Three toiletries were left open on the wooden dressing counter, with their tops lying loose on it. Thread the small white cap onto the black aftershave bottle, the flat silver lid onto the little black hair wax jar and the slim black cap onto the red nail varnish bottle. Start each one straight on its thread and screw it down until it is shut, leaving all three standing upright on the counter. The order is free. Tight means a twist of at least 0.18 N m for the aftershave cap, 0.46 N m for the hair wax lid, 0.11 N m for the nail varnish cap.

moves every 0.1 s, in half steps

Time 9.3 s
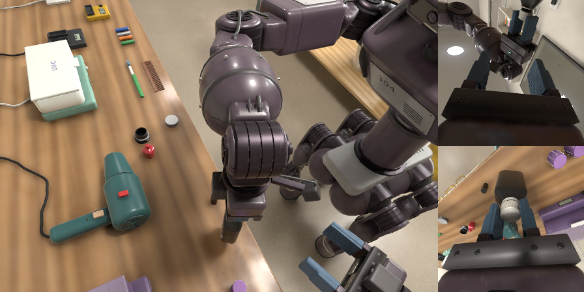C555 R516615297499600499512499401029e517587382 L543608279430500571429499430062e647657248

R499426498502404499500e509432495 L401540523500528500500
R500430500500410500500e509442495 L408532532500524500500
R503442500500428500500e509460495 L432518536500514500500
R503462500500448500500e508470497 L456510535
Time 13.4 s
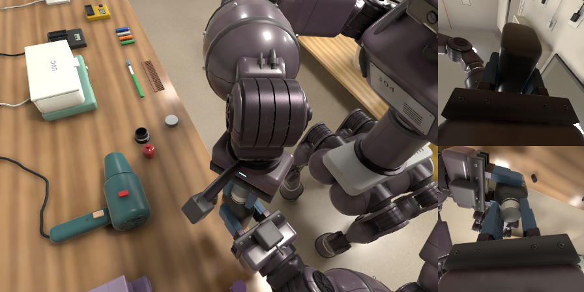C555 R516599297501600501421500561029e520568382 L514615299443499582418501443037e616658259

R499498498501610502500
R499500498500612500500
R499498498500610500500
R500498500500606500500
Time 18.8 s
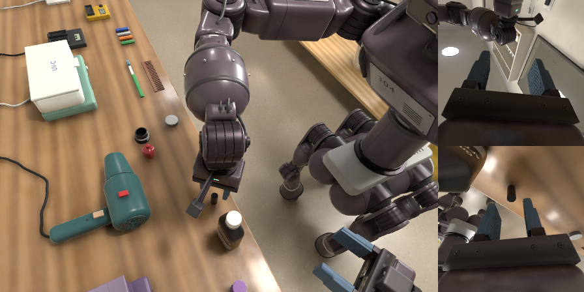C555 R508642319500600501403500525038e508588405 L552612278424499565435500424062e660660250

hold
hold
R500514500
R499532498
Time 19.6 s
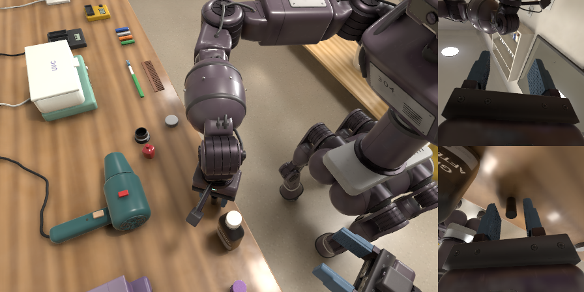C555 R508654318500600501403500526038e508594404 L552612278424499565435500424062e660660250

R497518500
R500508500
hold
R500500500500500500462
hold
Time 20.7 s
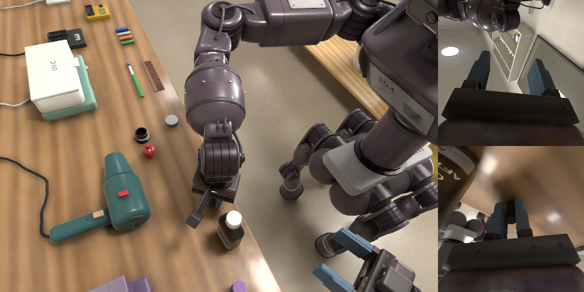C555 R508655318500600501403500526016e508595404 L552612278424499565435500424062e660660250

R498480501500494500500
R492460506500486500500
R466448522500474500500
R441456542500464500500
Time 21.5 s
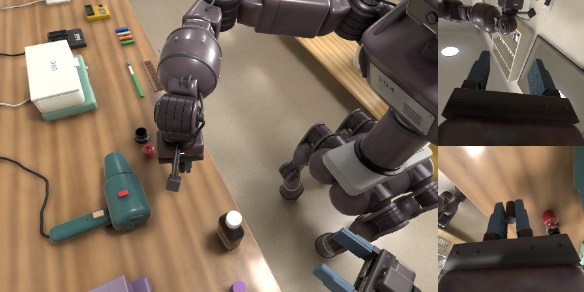C555 R486642335500600500402500481016e506589418 L552612278424499565435500424062e660660250

R402474570500450500500e498484542
R407474566500452500500
R420476556501458502500
R435486549501466502500
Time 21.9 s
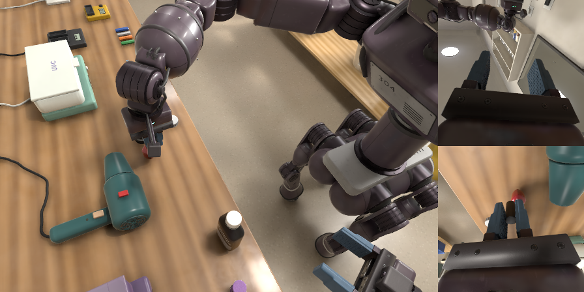C555 R468637348500600500413500451016e506587425 L552612278424499565435500424062e660660250

R456502532501474502500
R478516517500484500500
R494516505500492500500
hold
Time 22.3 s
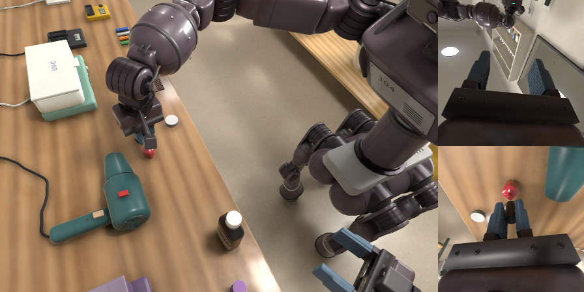C555 R464639351499600500418500443016e506588427 L551612278424499565435500424062e660660250

hold
hold
hold
R502514499
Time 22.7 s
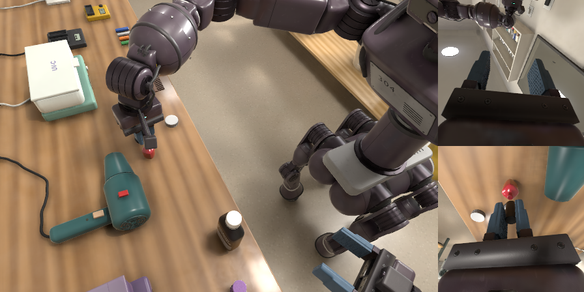C555 R464639351499600500418500443016e506588427 L551612278424499565435500424062e660660250

R503524500
R503524500
R500514500
R502512499
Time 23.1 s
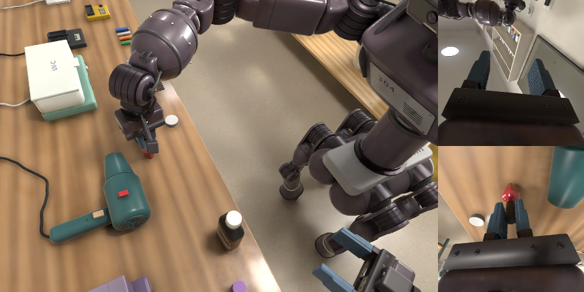C555 R464643351499600500418500443016e506590427 L552612278424499565435500424062e660660250

R500516500
R500516500
R498512501
hold
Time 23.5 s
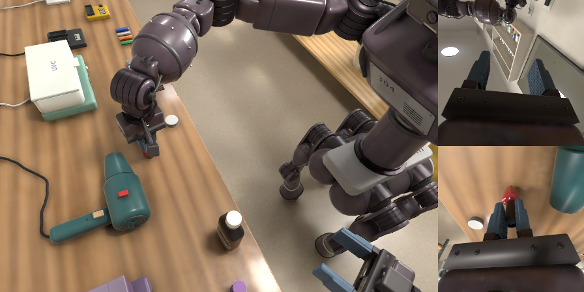C555 R464645351499600500418500443016e506591427 L552612278424499565435500424062e660660250

hold
hold
R500504500500546500500 L487502513500498500492
R500506500500592500500 L474504528500494500500
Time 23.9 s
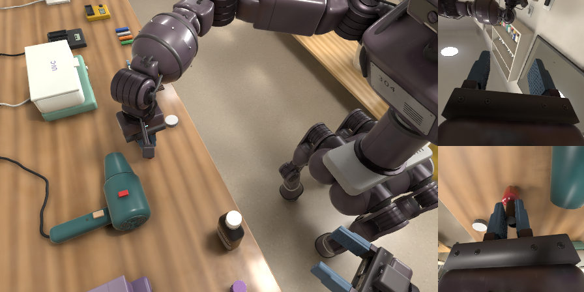C555 R464645351499600500408499460016e506591427 L550612279423499564436500423062e659660250

R497508500500618500500 L458504546500490500500
R497504500500610500500e499494496 L448502560500486500500
R497486500500560500500 L435502575500484500500
R502460499500500500500 L425504585500482500500e416512513
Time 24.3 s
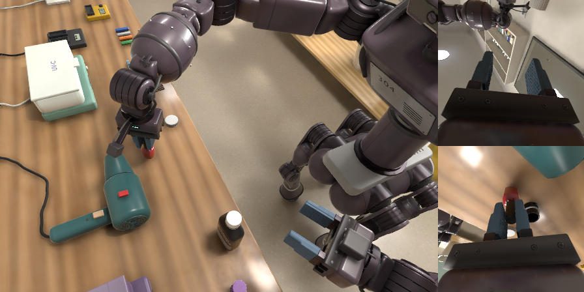C555 R464644351500600501401500515016e506590426 L539614292417500556444500417054e651659249

R509424495500450500500 L418502593500482500500e392536548
R521402491500422500500 L417502594500480500500e380554580
R531398488500404500500 L414502594500480500500e377558606
R537406486502396499500 L412506595499480498500e382554622
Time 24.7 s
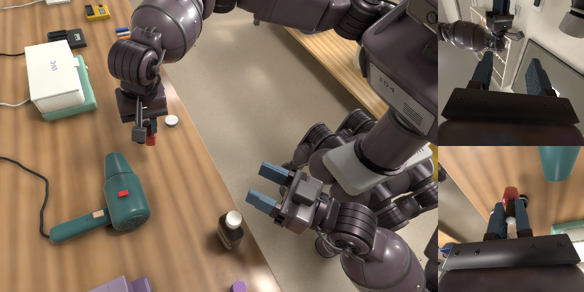C555 R468626349499600500408499460016e506583427 L522614311411499545455500411054e629668263

R539410482502392499500 L412506595499480498500e393542629
R541410478500392500500 L417504594500480500500
R539418482500400500500 L416502590500480500500
R532432485500412500500 L415500586500480500500
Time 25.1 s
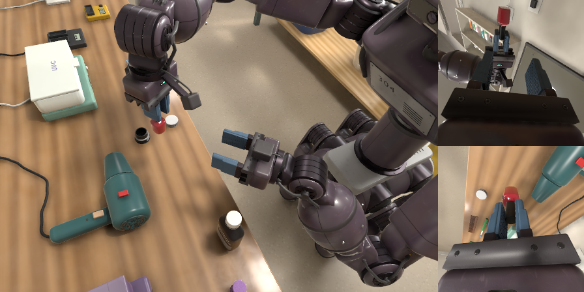C555 R476608345499600500457499410016e507576426 L505614330406499533467499406054e609674289

R521450488502434499500 L416502572500484497500
R515468490502454499500 L424502555502490499500
R509484495500476500500 L438502531500494500500
L454504519
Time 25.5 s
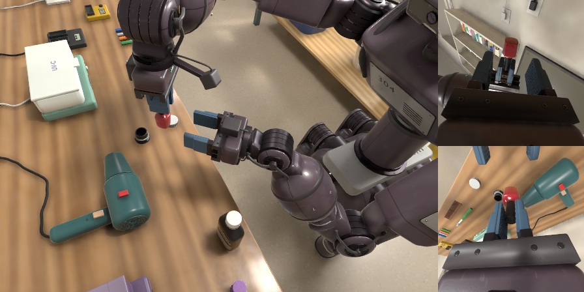C555 R479602344499600500485500401016e508573424 L491615340404499527473499404054e598672305

L475502507
R499500498
hold
hold
hold
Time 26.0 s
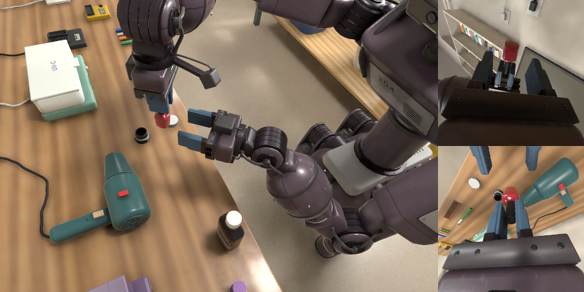C555 R479602344499600500484500401016e508573424 L489615340404499526474499404054e596671306

L481502505
L462502510
L447502514
L447502514
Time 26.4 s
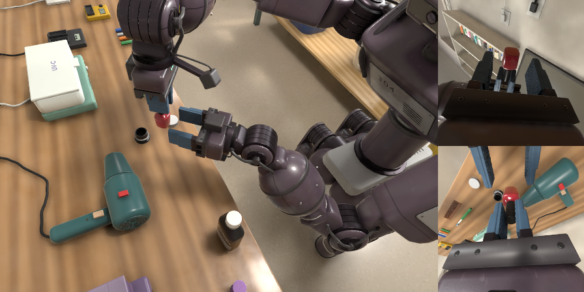C555 R479602344499600500484500401016e508573424 L483615342404499526474499404054e592668308

L455500511
L463500509500500500460
L480500503500500500460
L491500502500500500460
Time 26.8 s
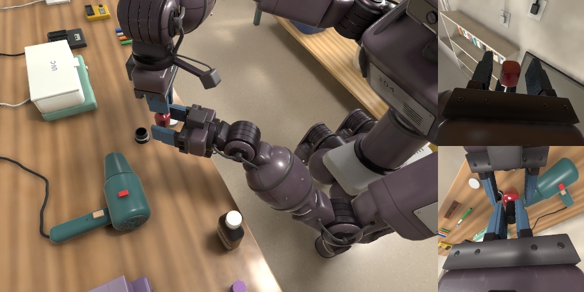C555 R479602344499600500484500401016e508573424 L475615344404499526474499404054e588664310

hold
L500500500500500500460
hold
R500500500500508500500
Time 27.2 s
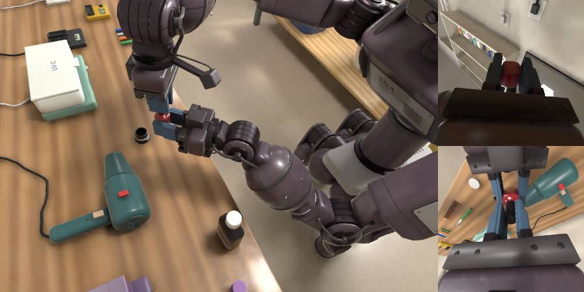C555 R479602344499600500484499401016e508573424 L475615344404499526474500404029e588664310

R500500500500544500500
R500500500500582500500e503488500
R498498501500606500500
R497498500500610500500
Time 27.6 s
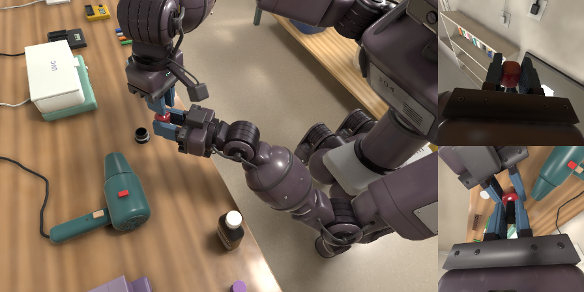C555 R479602344499600500441499419016e508571424 L475615344404499527473499404029e588664309

R497500500502612499500
R497500500502610499500
R497498500500610500500
R498498501500612500500e503486500
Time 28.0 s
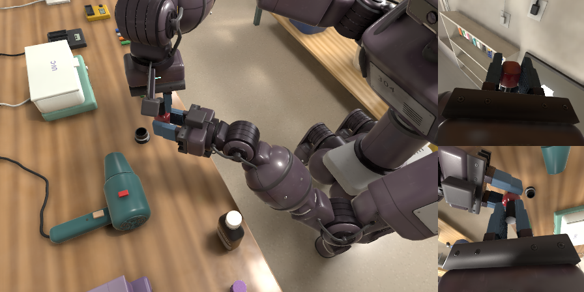C555 R478603344500600501401500483016e508571424 L475615344404500527473500404029e587664310

R497500500500612500500
R497500500501612502500
R497500502501610502500
R497498502500610500500
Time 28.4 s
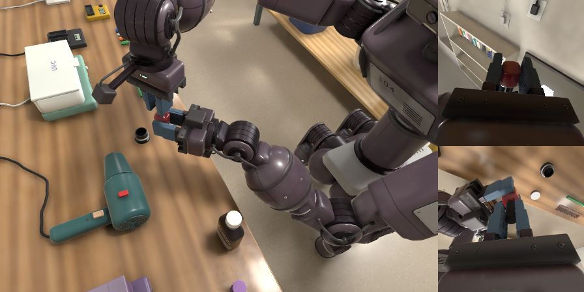C555 R478603344500600501418500557016e509569424 L475615344404500527473500404029e587664310

R497498502500612500500
R497498502501612502500e504486502
R500500503501612502500
R500498503501610502500
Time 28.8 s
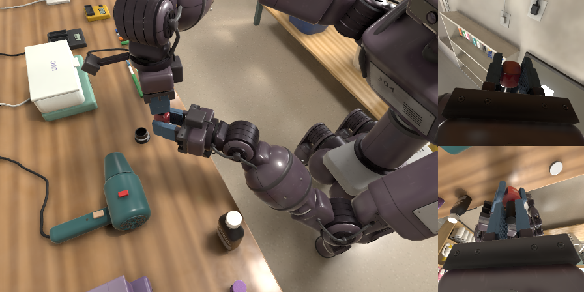C555 R478603344501600500482500598016e509567424 L475615344404500527473499404029e587664309

R498500504501610502500
R497500502500612500500e504484502
R498498504500612500500
R500496503501610502500
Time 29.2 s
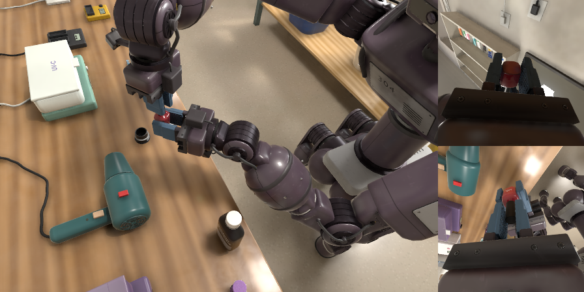C555 R478603344502600500555499583016e510565425 L475615344404500527473499404029e587664309

R500498503501606502500
R498500501501602502500
R500500503500594500500
R501498502500582500500
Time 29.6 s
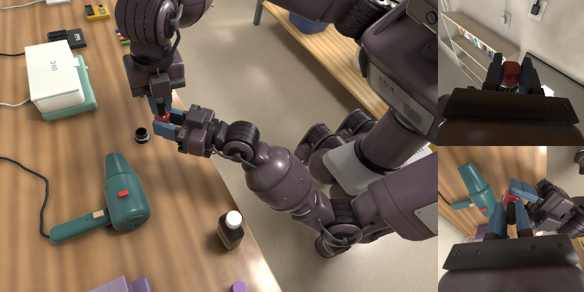C555 R478603345501600500596499528017e510563425 L475615344404500527473499404029e587664309

R502498499498552501500
R500498497500522500500
hold
R499500498
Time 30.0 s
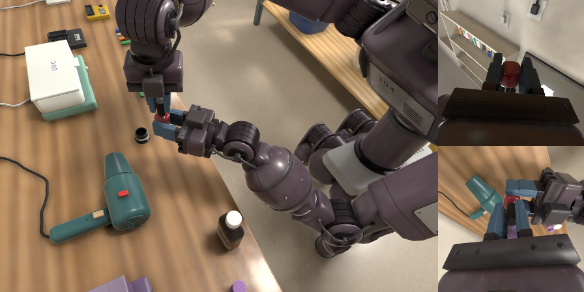C555 R478603345501600500600499505016e510562425 L475615344404499527473500404029e587664309

hold
L502500503500498500525
hold
hold
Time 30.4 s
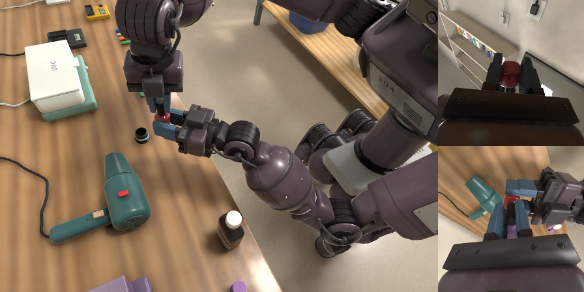C555 R478603345501600500600499505016e510562425 L475615344404500526474500404029e588664310

L501500502
hold
hold
hold
hold
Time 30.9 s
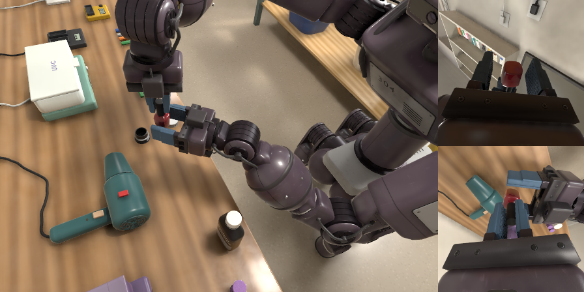C555 R478603344501600499600499505016e510562425 L475615344403500526474500403054e588665310

L512500496
L534500491
R497510502 L563500483500504500500
R491528505 L587498477500512500500
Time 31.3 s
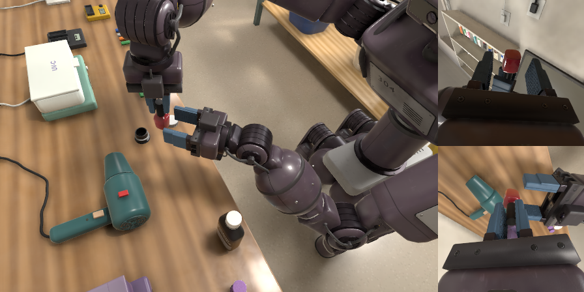C555 R477604345501600499600499505016e510563425 L484615342404500528472500404054e592668308

R480552511 L598496473500524500500
R472572512 L597492474500540500500
R465586517e491534507 L590488475500550500500
R459600520e491538505 L574486477498550501500
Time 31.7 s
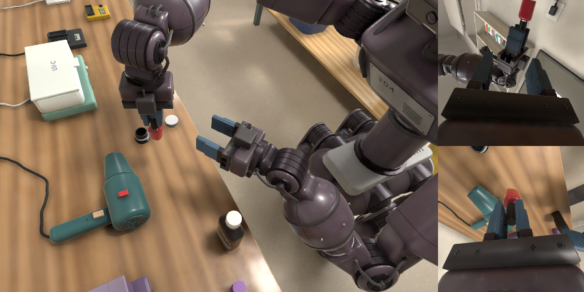C555 R472619348501600500600499505016e509569426 L503614336415500552448500415054e602668285

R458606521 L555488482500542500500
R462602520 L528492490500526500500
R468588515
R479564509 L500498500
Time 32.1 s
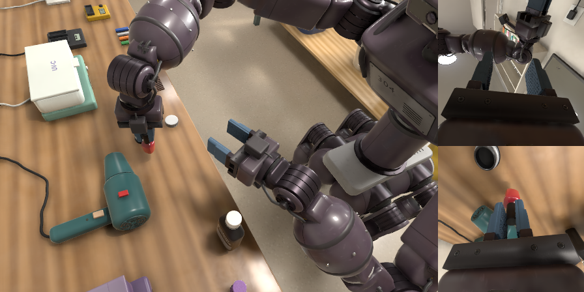C555 R464639351501600500600499505016e507578426 L508613335423500564436499423054e606661269

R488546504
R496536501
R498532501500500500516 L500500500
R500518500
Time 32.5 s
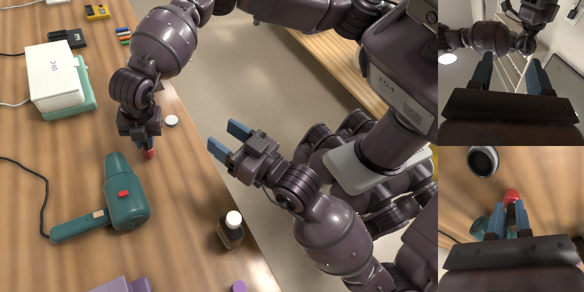C555 R463646352501600499600499505016e506583425 L508612335424500564436499424054e606661269

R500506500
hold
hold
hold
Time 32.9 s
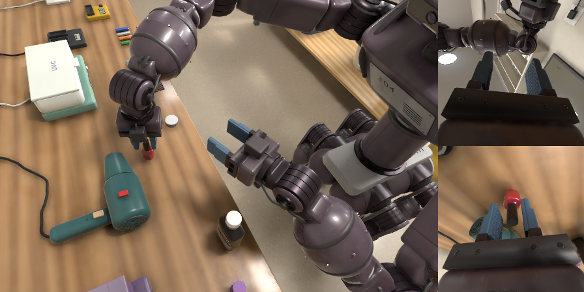C555 R463646352501600499600499505032e506583425 L508612334424500564436500424054e606661269

hold
hold
hold
R500482500500490500500
R501460504500476500526
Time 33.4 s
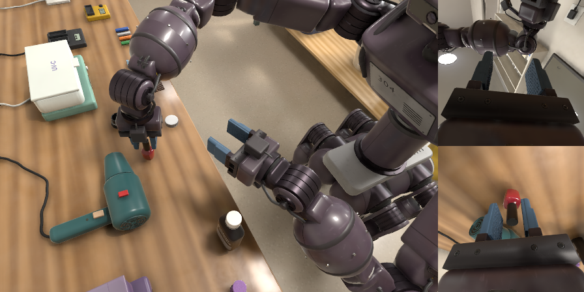C555 R463646352501600500600499507032e506583425 L508612334424500564436500424054e606661269

R507440518498452501500
R514440537500430500500
R523464561500412500500
R530494576500404500500
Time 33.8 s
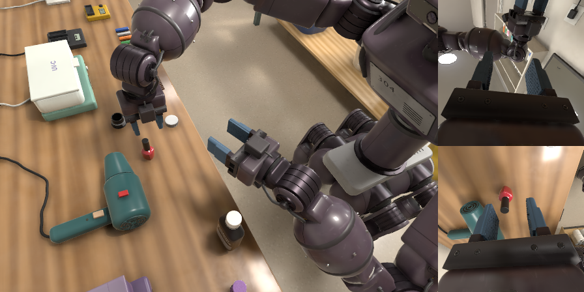C555 R466635358501600499587500550054e507578434 L508612334424500564436499424054e606661269

R534520588500400500500e513496594
R536526587500400500500
R534530578500408500500
R529534566502420499500
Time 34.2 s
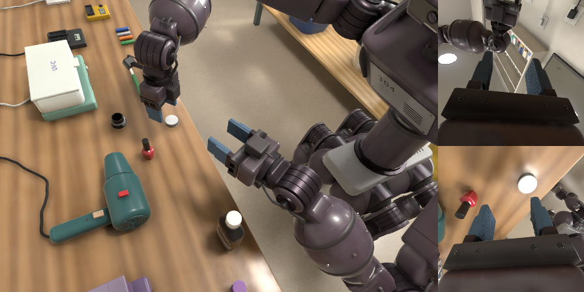C555 R474639375500600500536500593058e510578452 L508612334424500564436499424054e606660269

R517538540502444499500
R508534517500468500500
R502520503500486500500
L500500500
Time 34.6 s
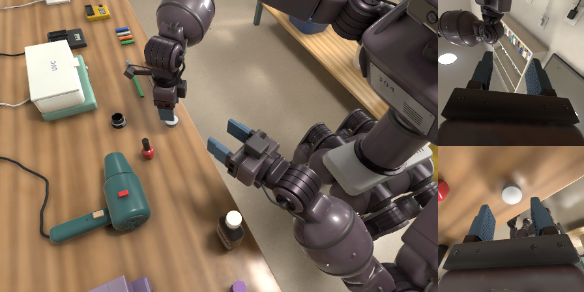C555 R476646381501600500509500600058e512580457 L508612335424500564436499424054e606661269

hold
R500500500
hold
R500510500
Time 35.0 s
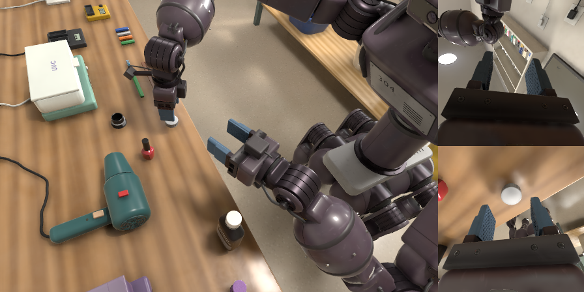C555 R476646381501600500509500600058e512580457 L508612334424500564436499424054e606661269

R500524500
R501538502
R502548503
R501546502e496512495
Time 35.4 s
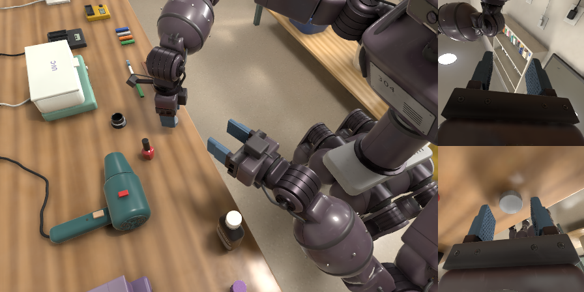C555 R476654381501600500509500600058e511583457 L508612334424500564436500424054e606661269

R501540502
R500526500
hold
R500502500
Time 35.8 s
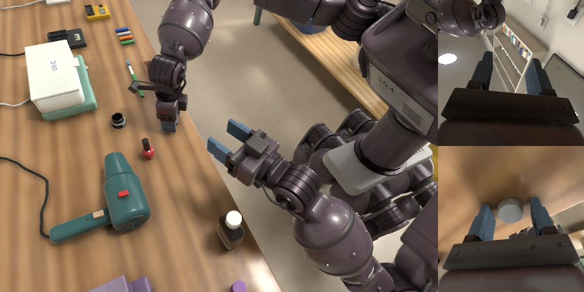C555 R476658381501600500509500600058e510585456 L508612335424500564436499424054e605661269

hold
R500502500500500500460
R500500500500500500460
R502500499500500500460
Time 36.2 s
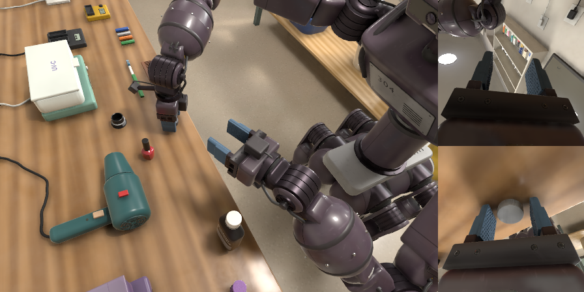C555 R476658381501600500509500600049e510585456 L508612334424500564436499424054e606661269

R500500500500500500460
R500500500500500500460
hold
hold
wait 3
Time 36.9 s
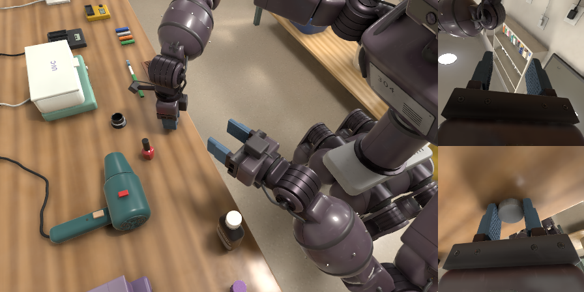C555 R476658381501600500509500600038e511585456 L508612334424500564436499424054e606661269

R497480500500474500500
R494460499500448500500
R478454497500422500500
R462466497500408500500
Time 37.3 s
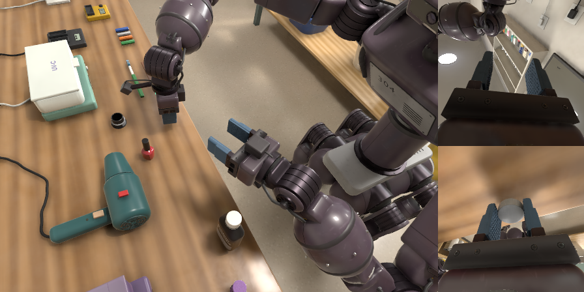C555 R474651381500600501470500595038e511583456 L508612335424500564436499424054e605661269

R448482495500402500500e494502479
R443490496500402500500e492502473
R443490496500402500500e492504471
R443492496500402500500
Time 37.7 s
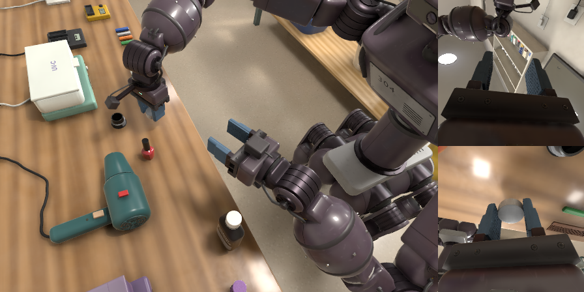C555 R462649380501600501416500554038e509584451 L508612334424500564436499424054e606661269

R445492495500402500500
R445492495500402500500
R445490495498402501500
R446494497498402501500
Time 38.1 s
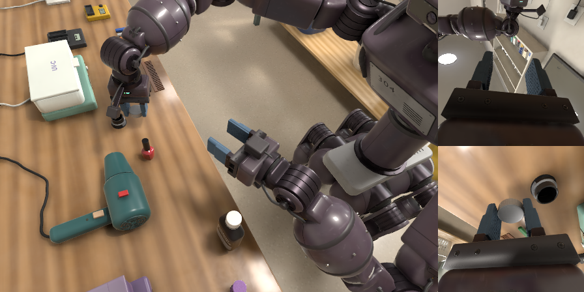C555 R451647380500600500401500489038e508587445 L508612334424500564436499424054e606661269

R445494498500402503500
R445496495501404502500e493508452
R448498493501408502500e495508448
R461508493500422500500
